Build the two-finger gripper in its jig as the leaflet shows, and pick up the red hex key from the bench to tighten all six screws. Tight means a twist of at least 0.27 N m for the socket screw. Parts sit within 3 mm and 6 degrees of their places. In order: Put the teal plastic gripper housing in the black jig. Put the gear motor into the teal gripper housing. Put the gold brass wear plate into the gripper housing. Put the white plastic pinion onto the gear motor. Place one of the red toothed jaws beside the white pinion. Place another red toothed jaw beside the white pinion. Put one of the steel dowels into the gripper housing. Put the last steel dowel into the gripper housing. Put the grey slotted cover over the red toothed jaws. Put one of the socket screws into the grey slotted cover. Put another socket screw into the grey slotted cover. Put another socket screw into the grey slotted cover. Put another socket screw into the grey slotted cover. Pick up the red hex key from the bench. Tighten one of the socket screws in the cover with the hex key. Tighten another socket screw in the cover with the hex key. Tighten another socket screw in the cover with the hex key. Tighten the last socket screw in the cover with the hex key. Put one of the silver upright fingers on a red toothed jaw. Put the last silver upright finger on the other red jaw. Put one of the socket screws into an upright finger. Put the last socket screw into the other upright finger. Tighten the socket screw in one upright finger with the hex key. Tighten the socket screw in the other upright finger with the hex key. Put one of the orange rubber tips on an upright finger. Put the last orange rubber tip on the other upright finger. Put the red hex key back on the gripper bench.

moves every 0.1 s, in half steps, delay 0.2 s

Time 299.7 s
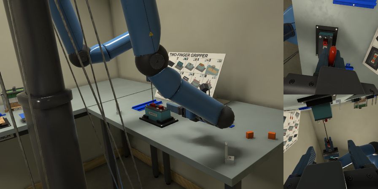C517 R527581486444499583417500444080e505525422 L504565532500600500573500568016e433523500

L500500500500446500500
L500500500500462500500
L499500498500480500500
hold
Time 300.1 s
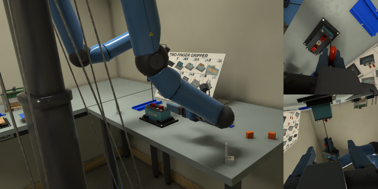C517 R527581486444499583417500444080e505525422 L504565532500600500531500595016e433523500

L500498500
hold
hold
L500500500
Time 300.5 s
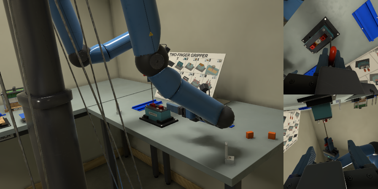C517 R527581486444499583417500444080e505525422 L504565532500600500526500597016e433524500

L500502500
hold
L499502498
L499502498500502500500
L500502500500508500500
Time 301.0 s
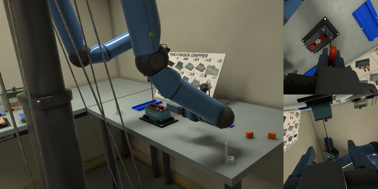C517 R527581486444499583417500444080e505525422 L504565532500600500526500597016e433523500

L500502500500512500500
L498502501500512500500
L498500501500512500500
L500500500500512500500
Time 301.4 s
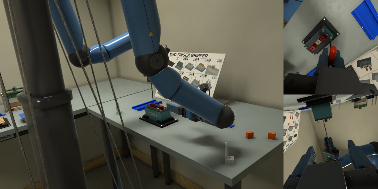C517 R527581486444499583417500444080e505525422 L504566532500600500532500595016e433524500

L500502500500512500500
L500504500500510500500
hold
hold
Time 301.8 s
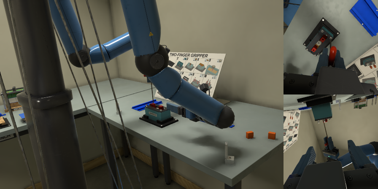C517 R527581486444499583417500444080e505525422 L504566532500600500540500592016e433524500

L500502500500514500500
L500502500500530500500
L500502500500548500500
L500502500500564500500
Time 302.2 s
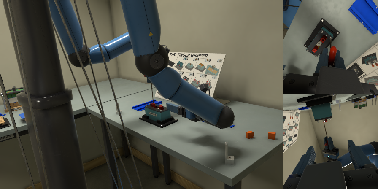C517 R527581486444499583417500444080e505525422 L504566532500600500546500589016e433524500

L500502500500580500500
L500502500500590500500
L500502500500596500500
L500502500500598500500
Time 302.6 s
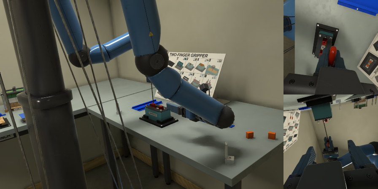C517 R527581486444499583417500444080e505525422 L504566532500600500586500551016e433524500

L500502500500596500500
L500502500500596500500
L500502500500598500500
L500502500500598500500
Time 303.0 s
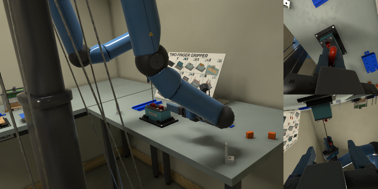C517 R527581486444499583417500444080e505525422 L504566532500600500598500480016e433524500

L500502500500596500500
L500502500500596500500
L500502500500596500500
L498502501500596500500
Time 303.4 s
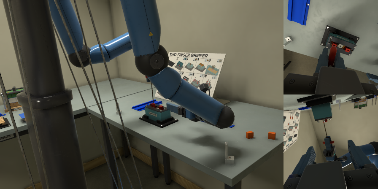C517 R527581486444499583417500444080e505525422 L504566532500600500566500425016e433524500

L498502501500586500500
L500502500500572500500
L500502500500554500500
L500502500502538499500
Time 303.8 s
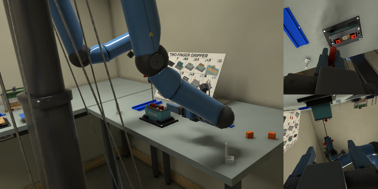C517 R527581486444499583417500444080e505525422 L504566532500600500495500400016e433523500

L500502500502520499500
L500502500500506500500
hold
hold
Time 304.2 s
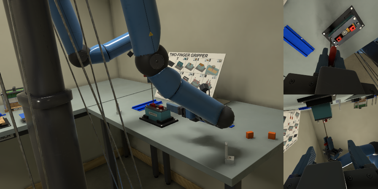C517 R527581486444499583417500444080e505525422 L504566532500600500472500404016e433524500

L500502500500520500500
L500502500500536500500
L500502500500524500500
L500502500500508500500
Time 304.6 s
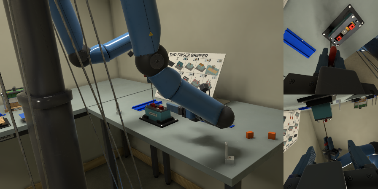C517 R527581486444499583417500444080e505525422 L504566532500600500462500407016e433524500

hold
hold
L500502500500520500500
L500502500500536500500
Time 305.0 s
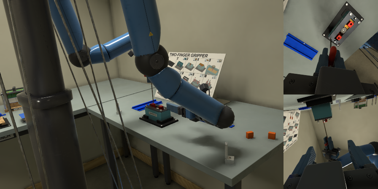C517 R527581486444499583417500444080e505525422 L504566532500600500456500410016e433523500

L500502500500526500500
hold
hold
L500502500500520500500
